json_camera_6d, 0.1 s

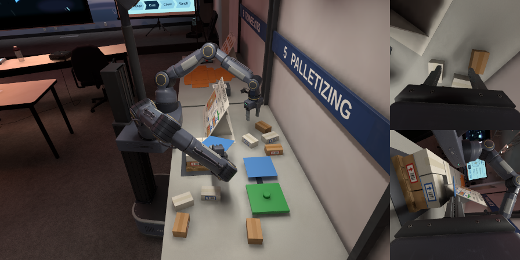R 83 92 1202, -22 -36 91, 3 -93 -36, 1. L 352 -81 1465, 7 82 56, 85 -35 40, 66. Base. Camera 919, -7 -82 -57
{"right": {"position": [0.083, 0.092, 1.202], "rotation": [-0.975, 0.056, -0.214, 0.025, -0.932, -0.361], "gripper": 0.001}, "left": {"position": [0.352, -0.081, 1.465], "rotation": [-0.527, -0.447, 0.723, 0.847, -0.348, 0.402], "gripper": 0.066}, "base": [0.000, 0.000, 0.000]}

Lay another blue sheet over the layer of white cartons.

{"right": {"position": [0.059, 0.088, 1.199], "rotation": [-0.928, 0.135, -0.349, -0.004, -0.937, -0.350], "gripper": 0.000}, "left": {"position": [0.352, -0.081, 1.465], "rotation": [-0.527, -0.447, 0.723, 0.847, -0.348, 0.402], "gripper": 0.066}, "base": [0.000, 0.000, 0.000]}
